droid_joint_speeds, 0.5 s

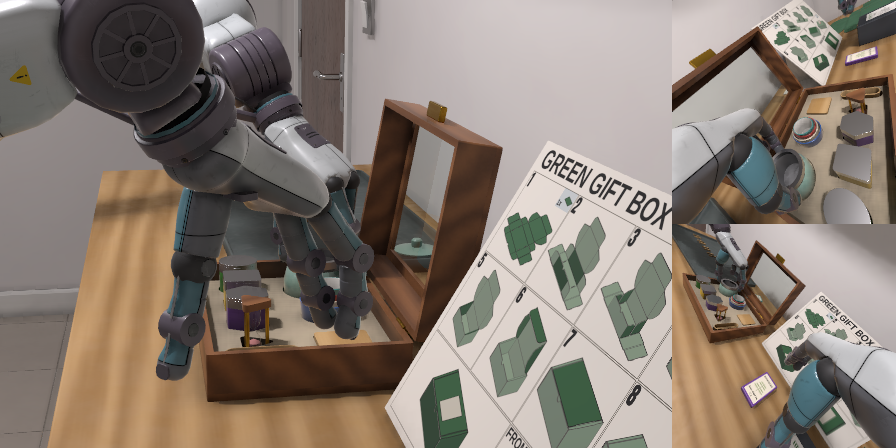R joints 96 88 -48 99 105 -70 -22, 647 -565 165, 0 0 -100, 85 53 0, 119, tips 21 -14 152, 30 130 154, 6 130 155. L joints 143 28 -114 102 83 -40 37, 767 -74 75, 1 -2 -100, -72 70 -2, 43, tips 22 -14 153, 22 -99 155, 8 -56 79. Torso joints 349. Base. Camera 582 -1235 423, 17 95 -26, 98 -17 1

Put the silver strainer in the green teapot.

[0.00, 0.00, 0.00, 0.00, 0.00, 0.00, 0.00, 0.00, 0.000, 0.000, 0.000, 0.000, 0.000, 0.000, 0.000, 0.000, 0.000, -0.01, 0.00, 0.00, 0.00, -0.01, 0.01, 0.01, 0.76, 0.000, 0.000, 0.000, 0.000, 0.000, 0.000, 0.000, 0.000, 0.000, 0.000, 0.000, 0.000, 0.000]
